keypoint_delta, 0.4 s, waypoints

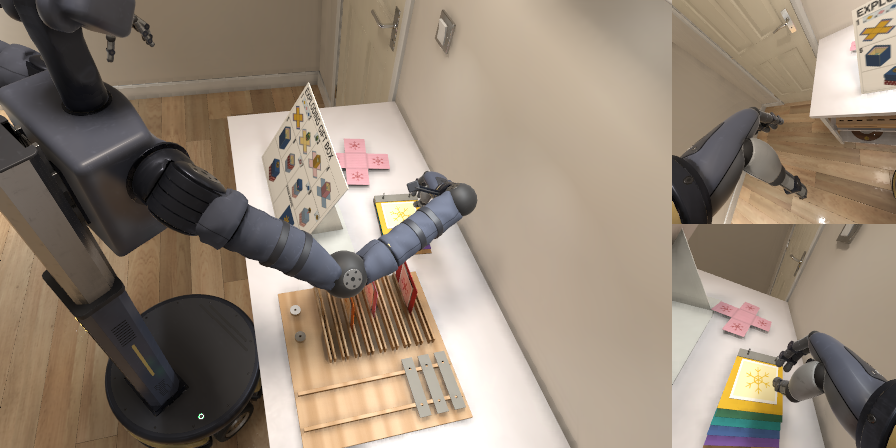R 272 870 800, -22 95 22, 12 -20 97, 15, tips 15 33 124, 24 63 125, 6 63 125, -10 40 66, -22 39 59. L -501 660 1096, 0 100 0, -66 0 -75, 96, tips 15 12 123, 21 -106 124, 4 -106 125, -13 -107 122, -28 -104 102. Base. Camera 1002, 5 78 63, 100 -6 0

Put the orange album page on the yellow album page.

R527482398456476547475466549t500498500i500499500m500500501r500500501l501500500 L500500500 B500500500
